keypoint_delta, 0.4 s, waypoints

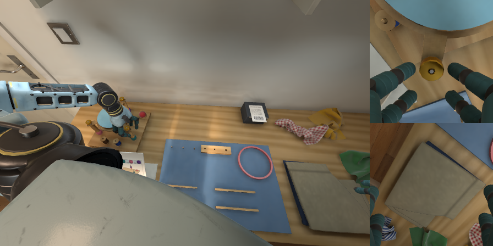R 542 431 6, 0 100 0, -52 0 85, 112, tips 19 -66 131, 19 66 131, -19 66 131, -19 -66 131. L -262 574 331, 7 100 -5, 52 0 85, 34, tips 18 25 131, 19 -25 131, -19 -25 131, -19 25 131. Base. Head 29 57. Camera 714, 0 84 54, 100 0 0

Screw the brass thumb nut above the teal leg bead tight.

R501500500499501500499500500i500500500m500500500r500500500 L498501502494499503513500503t500500500i500501500m500500500r500500500 E500499
